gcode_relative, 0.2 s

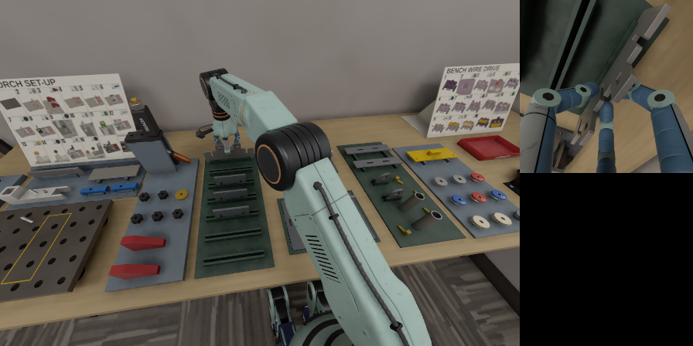R 589 251 66, 0 0 -100, 100 -1 0, 18, tips 0 -18 145, 14 8 145, -14 8 145. Base. Camera 60 199 536, 64 -9 -77, -14 -99 0

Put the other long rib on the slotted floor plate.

G91 G1 X-0.1 Y-0.2 Z-1.6 A0.0 B0.0 C0.0 S14.0
M100 (thumb) 0.0 -0.5 0.0
M100 (index) -0.8 -0.4 -0.8
M100 (middle) 0.2 0.1 -0.3
